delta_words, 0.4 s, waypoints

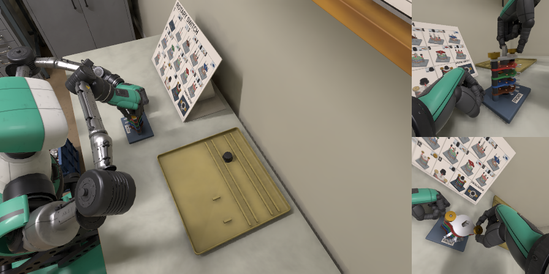R -230 677 569, 0 100 0, 94 0 34, 8, tips 9 30 125, 20 62 125, 6 45 69, -10 42 61, -21 41 56. L -239 782 668, 38 67 -64, -87 49 0, 0, tips 21 -44 80, 18 -45 124, 6 -43 74, -10 -40 67, -22 -39 60. Base. Camera 806, 2 82 58, 100 -2 0

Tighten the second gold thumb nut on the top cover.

R right 0 open 5t504496500i497505500m500500500r500500500l500500500 L right 0t500500501i499498501r500500500l500500500
